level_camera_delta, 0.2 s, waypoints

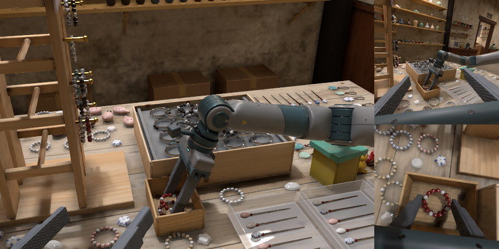R -38 629 778, -40 91 -10, -25 0 97, 70. L -120 363 413, 33 7 94, 92 -25 -30, 128. Camera 666, 0 46 89, 100 0 0

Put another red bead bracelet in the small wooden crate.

R500500500500500501506 L500500500500500500500
